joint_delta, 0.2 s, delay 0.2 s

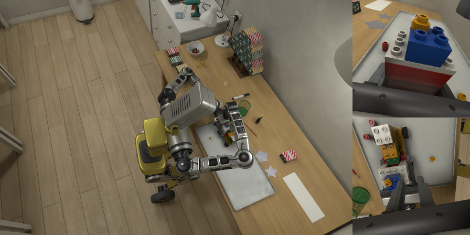R joints 109 15 -89 102 -70 92 -15, 359 5 149, 0 0 -100, -98 -21 0, 23. L joints 63 50 -86 114 122 -19 122, 402 -10 41, 14 -94 -31, -99 -15 0, 64. Torso joints 230. Base. Camera -115 -569 1454, 14 46 -88, 97 -24 2

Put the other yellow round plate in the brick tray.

R481471484393477507452500 L498500502500501500497490
